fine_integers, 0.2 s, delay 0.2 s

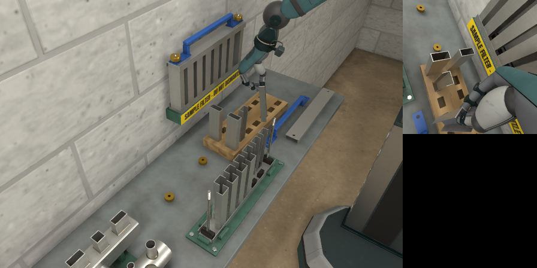R 264 -536 217, -20 33 -92, 41 -83 -38, 0, tips 15 36 125, 21 48 121, 6 48 119. Base. Camera 1114 -152 844, -60 -43 -67, -58 81 0
26392,-53593,21703,-26853,-6364,1728,0,1483,3612,12489,2077,4768,12069,556,4753,11861,0,0,0

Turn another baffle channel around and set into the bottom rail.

24575,-49843,25296,-22389,-14220,5021,21,1485,5419,11822,2029,4293,11841,487,4207,11475,-6,0,-1
